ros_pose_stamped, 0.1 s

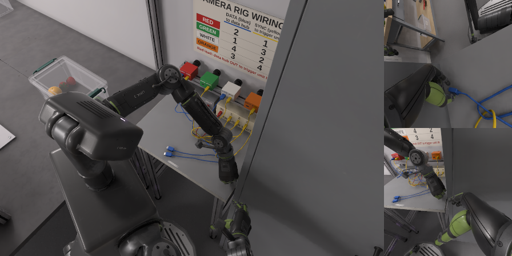R 312 -146 135, -14 61 -78, 98 22 0, 96, tips 15 -12 123, 21 106 124, 4 106 125, -13 107 122, -28 104 102. L 461 3 19, 44 0 -90, 60 74 30, 12, tips 15 -27 125, 15 -65 125, 6 -43 71, -10 -41 64, -21 -39 59. Base. Camera 60 -356 1085, 30 50 -81, 85 -53 -1
right_pose: {position: {x: 0.3117, y: -0.1455, z: 0.1354}, orientation: {x: -0.591, y: -0.735, z: -0.207, w: 0.261}}
right_gripper: {position: 0.0960}
right_thumb: {thumb_x: 0.0150, thumb_y: -0.0120, thumb_z: 0.1231}
right_index: {index_x: 0.0211, index_y: 0.1057, index_z: 0.1242}
right_middle: {middle_x: 0.0040, middle_y: 0.1062, middle_z: 0.1253}
right_ring: {ring_x: -0.0125, ring_y: 0.1067, ring_z: 0.1216}
right_little: {little_x: -0.0281, little_y: 0.1044, little_z: 0.1022}
left_pose: {position: {x: 0.4613, y: 0.0030, z: 0.0192}, orientation: {x: 0.351, y: 0.908, z: 0.081, w: 0.211}}
left_gripper: {position: 0.0120}
left_thumb: {thumb_x: 0.0152, thumb_y: -0.0270, thumb_z: 0.1247}
left_index: {index_x: 0.0151, index_y: -0.0648, index_z: 0.1246}
left_middle: {middle_x: 0.0061, middle_y: -0.0433, middle_z: 0.0711}
left_ring: {ring_x: -0.0101, ring_y: -0.0405, ring_z: 0.0640}
left_little: {little_x: -0.0211, little_y: -0.0387, little_z: 0.0585}
base: {forward: 0.0000, left: 0.0000, turn_left: 0.000}

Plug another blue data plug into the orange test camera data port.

right_pose: {position: {x: 0.3120, y: -0.1456, z: 0.1354}, orientation: {x: -0.591, y: -0.735, z: -0.206, w: 0.260}}
left_pose: {position: {x: 0.4573, y: -0.0023, z: 0.0222}, orientation: {x: 0.356, y: 0.905, z: 0.051, w: 0.226}}
left_gripper: {position: 0.0163}
left_thumb: {thumb_x: 0.0152, thumb_y: -0.0268, thumb_z: 0.1240}
left_index: {index_x: 0.0133, index_y: -0.0746, index_z: 0.1263}
left_middle: {middle_x: 0.0064, middle_y: -0.0434, middle_z: 0.0725}
left_ring: {ring_x: -0.0102, ring_y: -0.0406, ring_z: 0.0652}
left_little: {little_x: -0.0207, little_y: -0.0388, little_z: 0.0587}
base: {forward: -0.0001, left: -0.0001, turn_left: 0.000}
